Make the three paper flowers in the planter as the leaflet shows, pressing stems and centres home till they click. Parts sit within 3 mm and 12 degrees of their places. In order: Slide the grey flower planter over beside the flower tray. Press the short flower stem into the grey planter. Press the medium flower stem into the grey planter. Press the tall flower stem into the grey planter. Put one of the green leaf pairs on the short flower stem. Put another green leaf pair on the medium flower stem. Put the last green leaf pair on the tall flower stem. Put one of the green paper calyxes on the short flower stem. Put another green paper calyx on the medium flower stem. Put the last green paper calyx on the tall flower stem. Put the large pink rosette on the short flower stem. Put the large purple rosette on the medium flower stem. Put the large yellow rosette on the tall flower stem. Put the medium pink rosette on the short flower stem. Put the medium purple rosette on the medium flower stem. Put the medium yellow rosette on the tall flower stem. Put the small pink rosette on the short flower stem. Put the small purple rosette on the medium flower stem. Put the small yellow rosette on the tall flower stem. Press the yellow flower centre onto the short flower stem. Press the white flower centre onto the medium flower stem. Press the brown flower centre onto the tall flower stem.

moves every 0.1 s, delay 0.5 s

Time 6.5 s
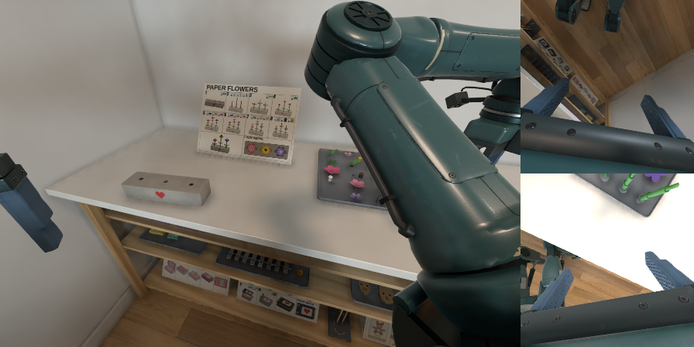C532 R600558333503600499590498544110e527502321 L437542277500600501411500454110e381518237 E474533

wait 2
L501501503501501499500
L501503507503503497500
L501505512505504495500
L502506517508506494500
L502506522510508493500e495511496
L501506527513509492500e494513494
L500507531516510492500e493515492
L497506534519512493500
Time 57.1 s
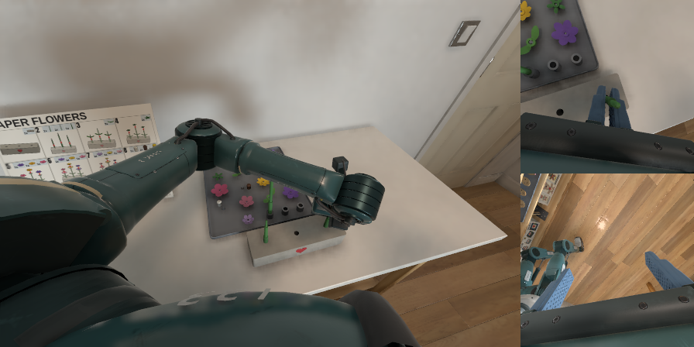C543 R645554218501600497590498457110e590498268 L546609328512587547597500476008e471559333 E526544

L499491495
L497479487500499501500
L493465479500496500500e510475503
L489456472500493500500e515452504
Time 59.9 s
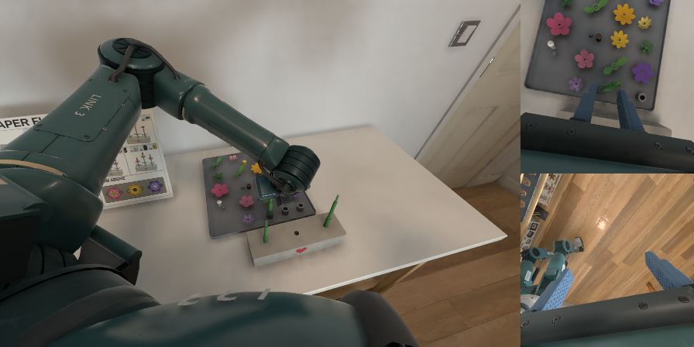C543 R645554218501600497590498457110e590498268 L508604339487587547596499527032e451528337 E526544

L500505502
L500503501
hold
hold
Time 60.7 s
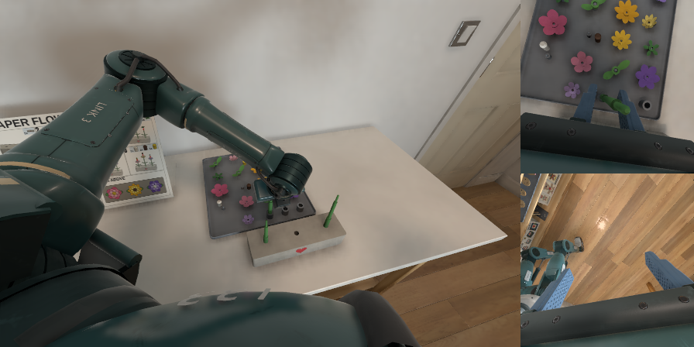C543 R645554218501600497590498457110e590498268 L507611343487587547596500527032e450532337 E526544

hold
hold
L500499500
L500495500
L500491500
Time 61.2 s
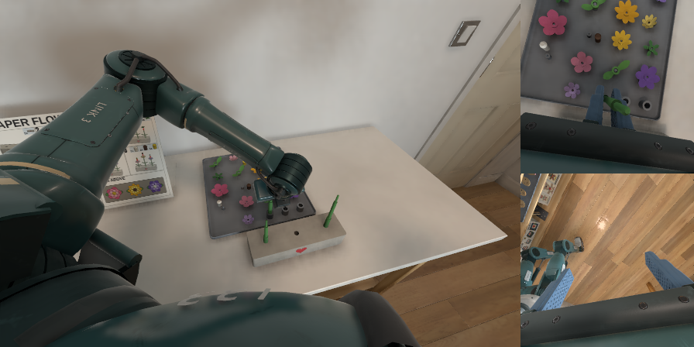C543 R645554218501600497590498457110e590498268 L507611343487587547596500527008e450532337 E526544

L500486500
L500482500
L500483500e499488498
L500487501
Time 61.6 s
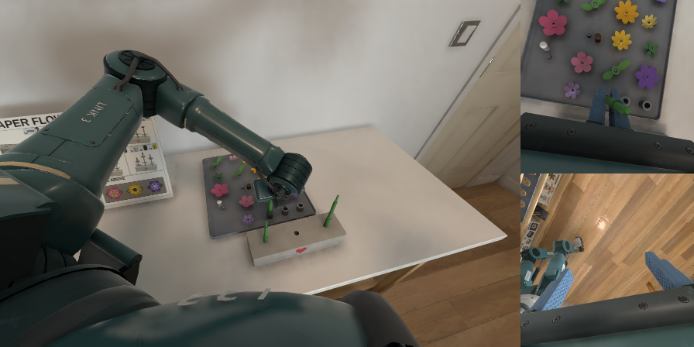C543 R645554218501600497590498457110e590498268 L507610343487587547596500527007e450532337 E526544

L500493500
hold
hold
L506488494
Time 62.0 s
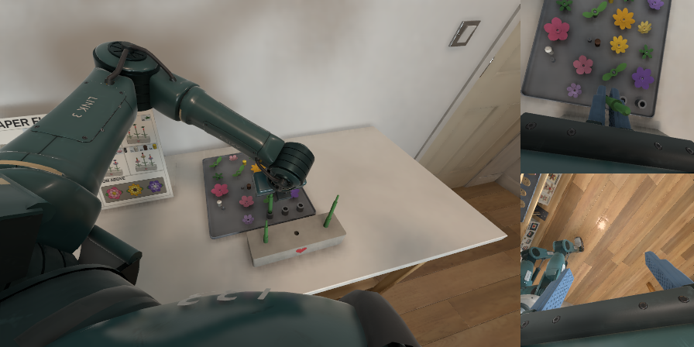C543 R645554218501600497590498457110e590498268 L507604343487587547596500527007e448529337 E526544

L512478486
L522477473500499500500
L530483463
L532494461e548497494
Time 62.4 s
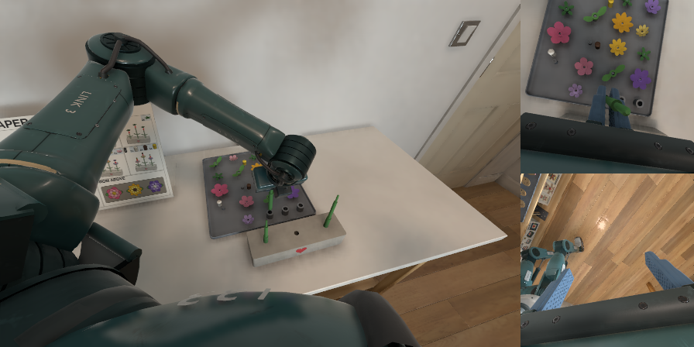C543 R645554218501600497590498457110e590498268 L507601343487587547596500527007e448526336 E526544

L527505467e543502493
L516513480499500500500e526506496
L506516492
L502511498
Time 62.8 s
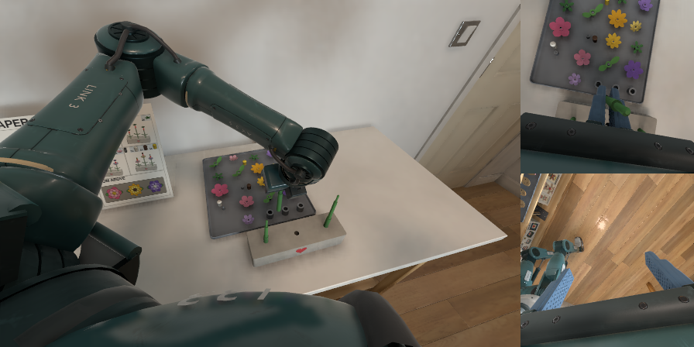C543 R645554218501600497590498457110e590498268 L514593335487587547596499528007e454523336 E526544

L501504499
hold
hold
hold
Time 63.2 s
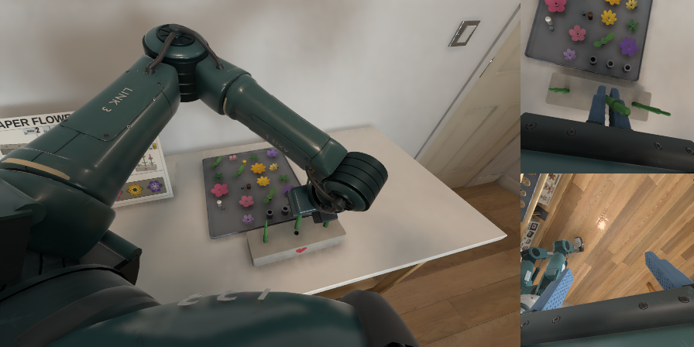C543 R645554218501600497590498457110e590498268 L524596323486587547596500528007e471523334 E526544

L499501500
L499502500
L499504500
L500505500
L500506500
L500506500
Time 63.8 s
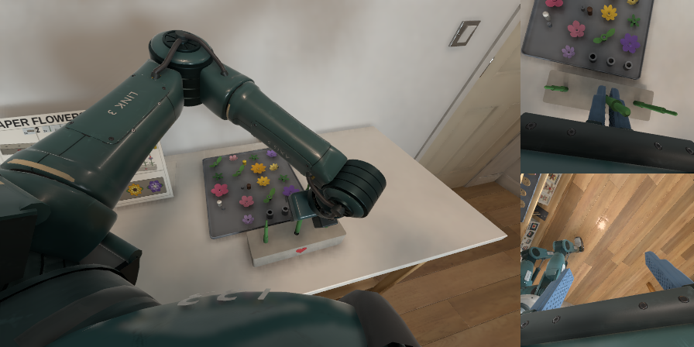C543 R645554218501600497590498457110e590498268 L524598322487588546596500528007e472525334 E526544

L500506500
L500506501
L500505501
L500505501
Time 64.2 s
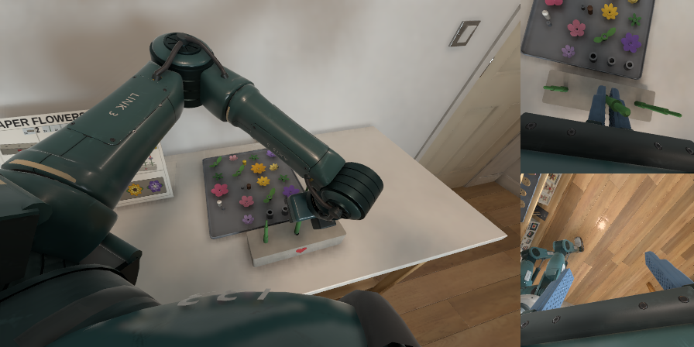C543 R645554218501600497590498457110e590498268 L524599322487588546596500528007e472526334 E526544

L500506501
L500507501
L499506500
hold
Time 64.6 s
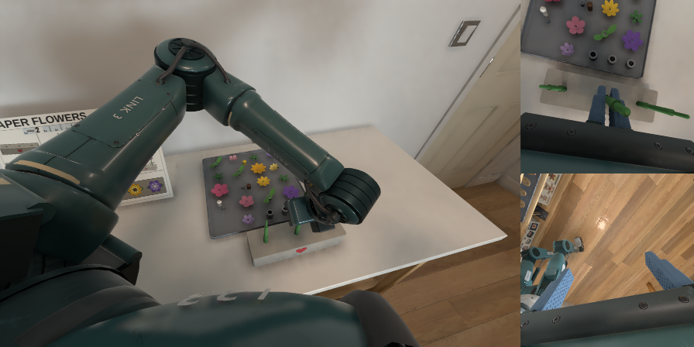C543 R645554218501600497590498457110e590498268 L524602322487588546596500528007e473528334 E526544

L500501501
hold
hold
L500502500
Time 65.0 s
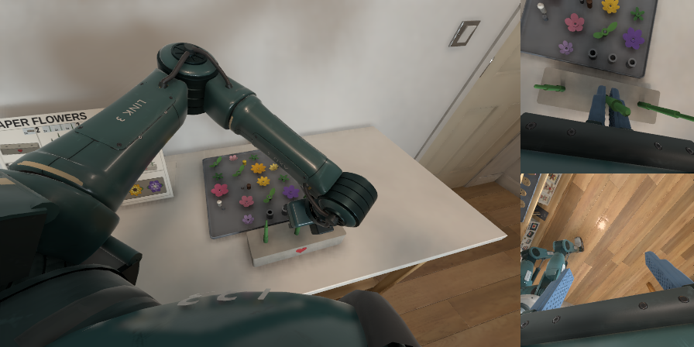C543 R645554218501600497590498457110e590498268 L524604323487588546596500528007e473529334 E526544

L500504500
L500505501
L500505501
L500506501
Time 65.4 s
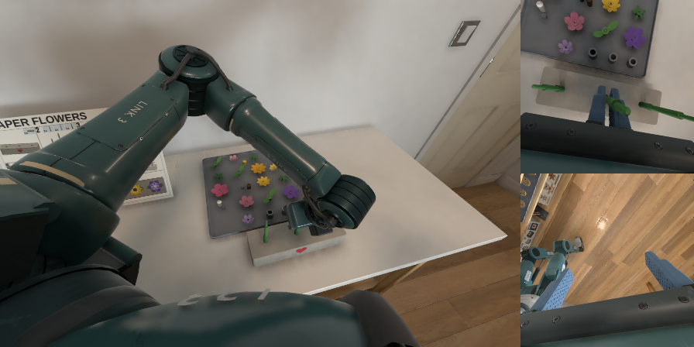C543 R645554218501600497590498457110e590498268 L524605323487588546596500528007e473530334 E526544

L500505501
L499503501
L499502501
L500501501
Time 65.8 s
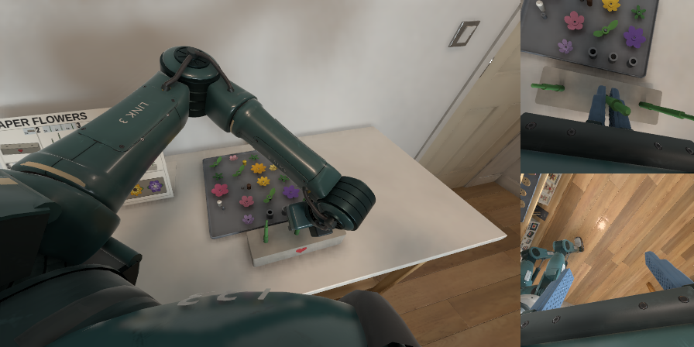C543 R645554218501600497590498457110e590498268 L524606323487588546596500528007e474530335 E526544

hold
hold
L500500500
hold
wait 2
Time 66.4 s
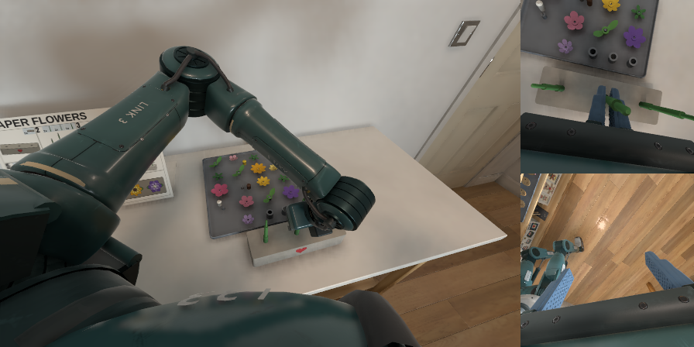C543 R645554218501600497590498457110e590498268 L524606322487588546596500528007e473530334 E526544

L500500500500500500525
hold
hold
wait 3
L500495498
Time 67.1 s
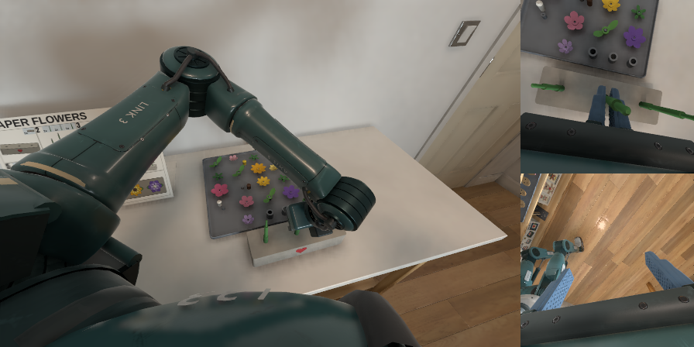C543 R645554218501600497590498457110e590498268 L524606322487588546596500528011e473530334 E526544

L502483492500501500500
L503470487500506500500
L504459486500516500500
L501453491500524500540
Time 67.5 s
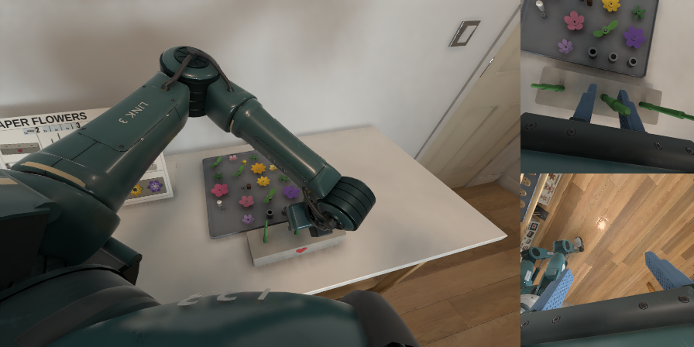C543 R645554218501600497590498457110e590498268 L524606322487588546596500528032e473530334 E526544

L494453502500527500540
L487461514500527501540
L481472528500528501540
L477484537500528500500e422503497
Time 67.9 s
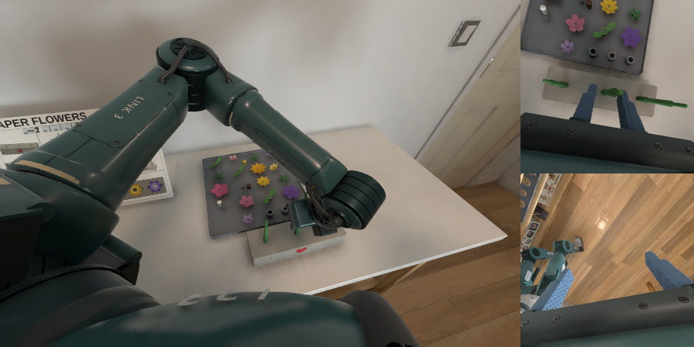C543 R645554218501600497590498457110e590498268 L525596318490588547598499521032e472523333 E526544

L475494541500528500500e420514492
L475502541500529500500e427520485
L476509541500529500500
L477512541501528500500
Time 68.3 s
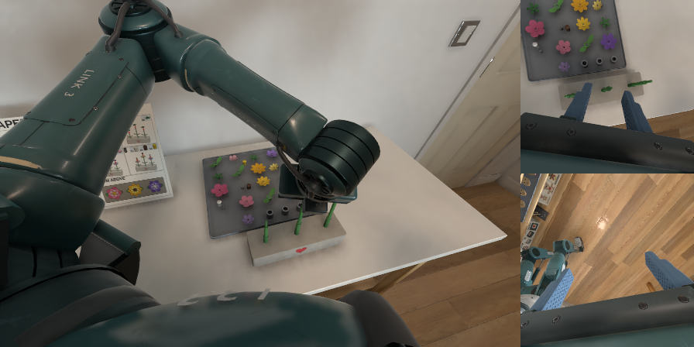C543 R645554218500600497590498457110e590498268 L522579320507588548599500486051e458515334 E526544

L477515540501528500500
L478518538500528500500
L478521537501528500500
L479523536501529500500
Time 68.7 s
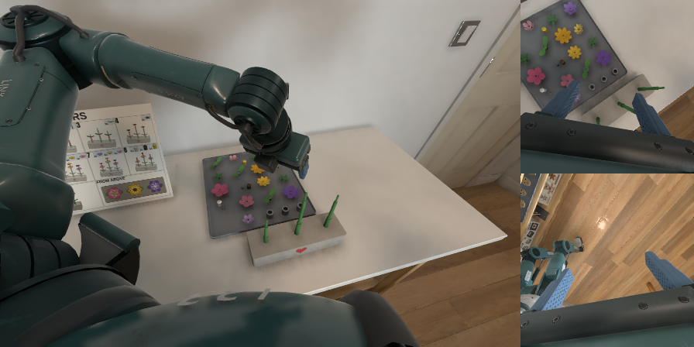C543 R645554218500600497590498457110e590498268 L512575337526588540584499446082e425520330 E526544

L479525535501529500500
L479526534501529500500
L480529533501529500500
L481531530500529500500
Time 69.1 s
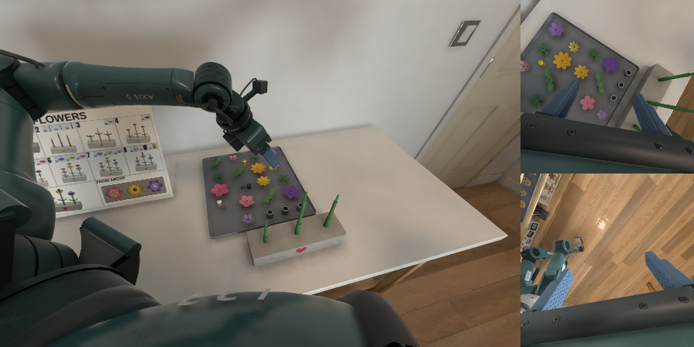C543 R645554218501600497590498457110e590498268 L501583357542588523550499413082e405531321 E526544

L481534529500528500500
L483537526501527500500
L486539522501525500500
L489536516501520500500
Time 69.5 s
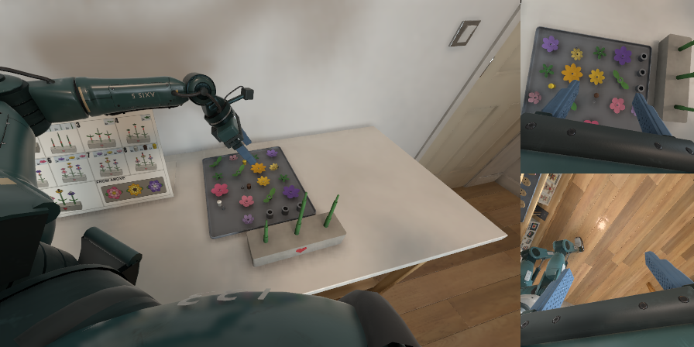C543 R645554218501600497590498457110e590498268 L492594372548587504509499400082e408537323 E526544

L494528509501510500500
L497518504501503501500
L499509501
hold
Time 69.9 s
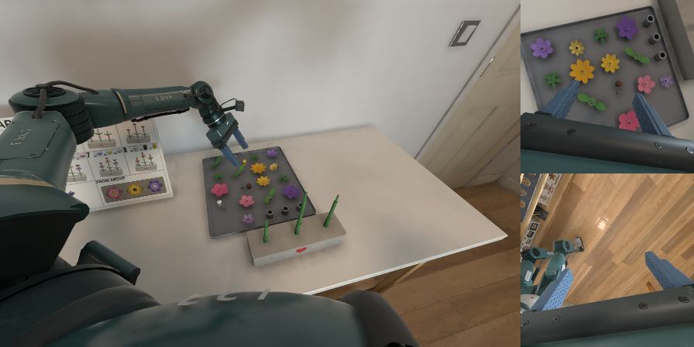C543 R645554218501600497590498457110e590498268 L486607382547587485473499404082e417543329 E526544

hold
hold
L499505501500501500500
L499510501500502500500
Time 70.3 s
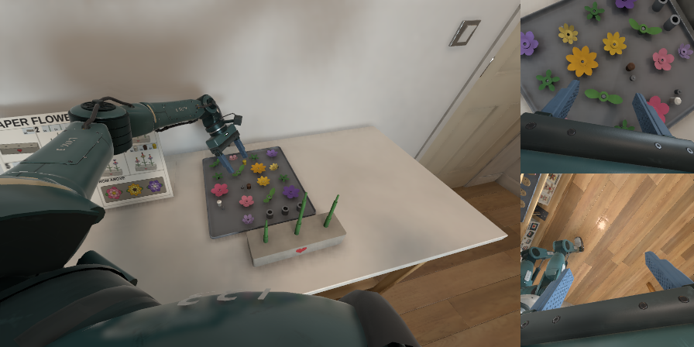C543 R645554218501600497590498457110e590498268 L483620387544587477455499411082e429551333 E526544

L500513500500502500500
L500512500501502500500
L500510500
L499507500
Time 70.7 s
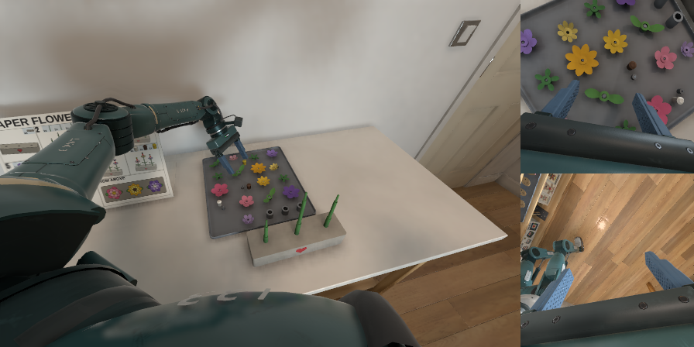C543 R645554218501600497590498457110e590498268 L483621387543587478455499411082e429551333 E526544

L500504500
L500503500
Le503498502
hold
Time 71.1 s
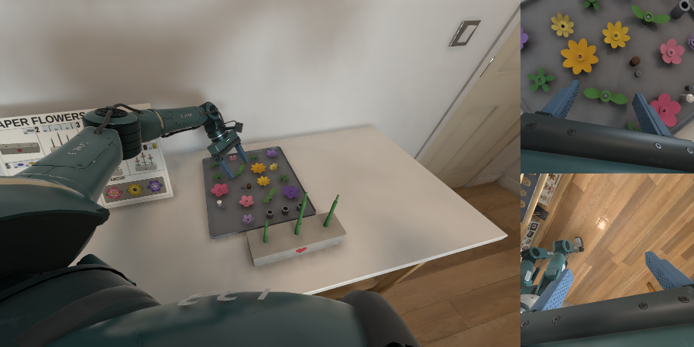C543 R645554218501600497590498457110e590498268 L482626387543587477452500412082e431554333 E526544

hold
L500500500500500500484
hold
hold
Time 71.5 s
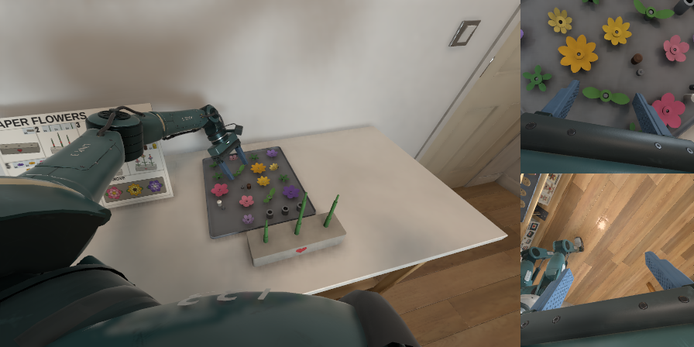C543 R645554218501600497590498457110e590498268 L482628387543587477452500412082e432555333 E526544

hold
hold
hold
L500499500500500500496
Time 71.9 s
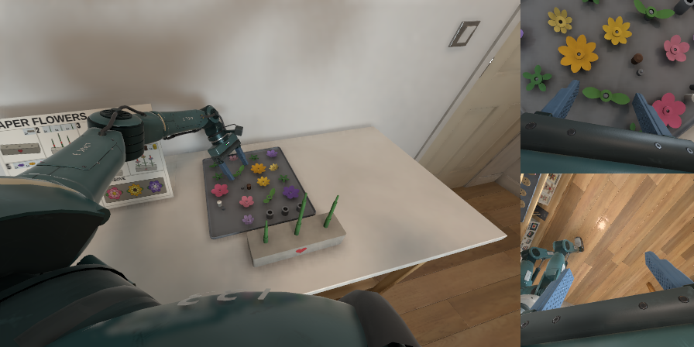C543 R645555218501600497590498457110e590498268 L482628387543587477452500412078e433555333 E526544

L500497500
L500494500
L500490500
L500487500
L500488500
L500491500
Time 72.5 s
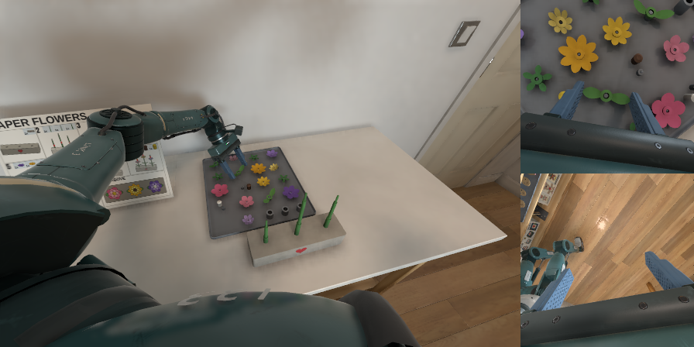C543 R645554218501600497590498457110e590498268 L482628387543587477452500412069e433555333 E526544

L500495500
hold
hold
hold
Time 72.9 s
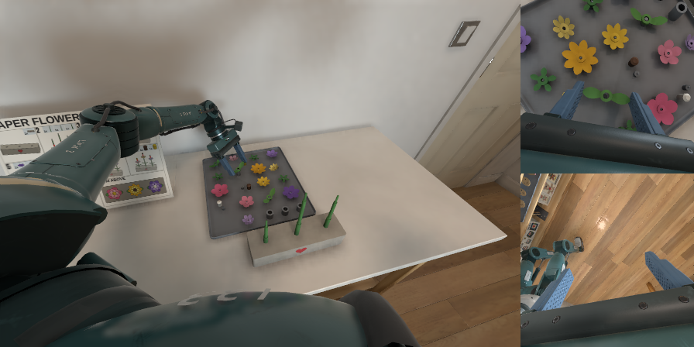C543 R645554218501600497590498457110e590498268 L482623387542588477452500412069e431552333 E526544

L503489491500502500500
L506478481500505500500
L510472468500510500500
L513473456499515500500
L515473450499517500500
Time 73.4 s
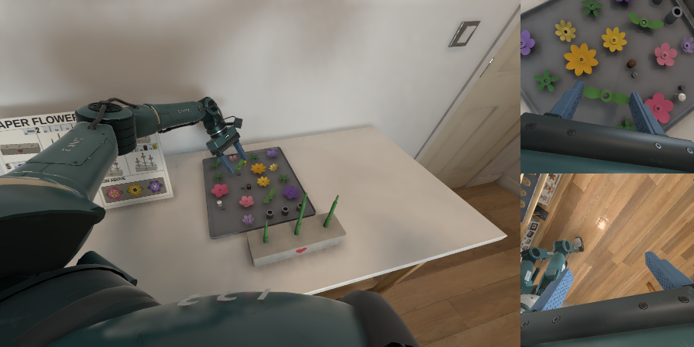C543 R645554218501600497590498457110e590498268 L482621387543587477452500412069e430551333 E526544

L517474448499518500500
L517476447499518500500e492487497
L517477445499518500500e494487499
L517478445499518500500
